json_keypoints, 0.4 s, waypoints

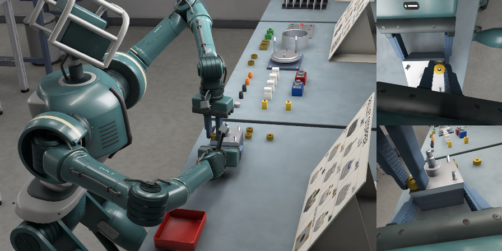R 398 143 26, -4 96 -29, 100 4 0, 84. L 367 142 71, 0 0 -100, -98 21 0, 20. Base. Camera 796 -1417 943, -27 84 -46, 96 27 -7
{"right": {"points": [402.5, 28.2, 61.2, 345.7, 140.7, 26.2, 449.5, 145.1, 26.2]}, "left": {"points": [367.1, 141.5, 191.2, 347.1, 146.0, 71.3, 386.4, 137.6, 71.2]}, "base": [0.0, 0.0, 0.000]}

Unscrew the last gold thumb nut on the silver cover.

{"right": {"points": [401.8, 28.0, 61.1, 350.3, 140.8, 26.3, 444.1, 144.6, 26.3]}, "left": {"points": [367.1, 141.5, 192.2, 339.8, 147.6, 72.3, 393.8, 135.9, 72.1]}}
